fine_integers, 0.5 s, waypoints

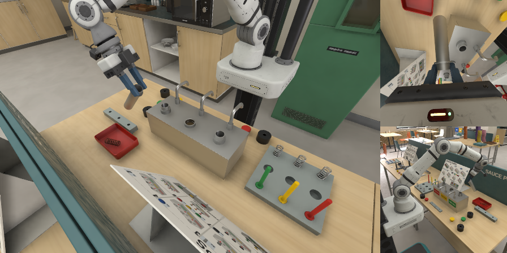R 640 -108 263, -14 42 -90, -96 -29 2, 31. Base. Camera 903 322 556, -55 -46 -70, -63 78 -2
63962,-10847,26302,-22692,16930,5458,3149,0,0,0

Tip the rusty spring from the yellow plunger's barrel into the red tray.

66662,-14322,23058,-23729,19200,2461,17,-5,0,0
